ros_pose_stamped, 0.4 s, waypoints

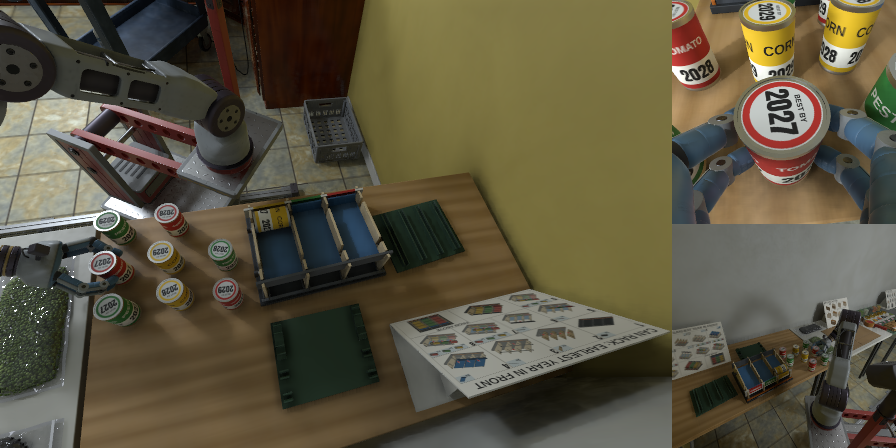R 312 -466 846, 72 41 -56, 49 -87 0, 43, tips 19 -30 146, 18 29 146, -18 31 146, -18 -31 146. Base. Camera 791 -529 1561, -6 47 -88, 93 34 12
pose: {position: {x: 0.3122, y: -0.4658, z: 0.8462}, orientation: {x: -0.855, y: -0.222, z: -0.454, w: 0.119}}
gripper: {position: 0.0425}
thumb: {thumb_x: 0.0185, thumb_y: -0.0296, thumb_z: 0.1457}
index: {index_x: 0.0184, index_y: 0.0289, index_z: 0.1455}
middle: {middle_x: -0.0184, middle_y: 0.0306, middle_z: 0.1457}
ring: {ring_x: -0.0184, ring_y: -0.0310, ring_z: 0.1458}
base: {forward: 0.0000, left: 0.0000, turn_left: 0.000}

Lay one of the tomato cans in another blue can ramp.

pose: {position: {x: 0.3131, y: -0.4647, z: 0.8761}, orientation: {x: -0.854, y: -0.222, z: -0.455, w: 0.119}}
gripper: {position: 0.0277}
thumb: {thumb_x: 0.0185, thumb_y: -0.0146, thumb_z: 0.1417}
index: {index_x: 0.0184, index_y: 0.0060, index_z: 0.1386}
middle: {middle_x: -0.0184, middle_y: 0.0055, middle_z: 0.1387}
ring: {ring_x: -0.0184, ring_y: -0.0050, ring_z: 0.1379}
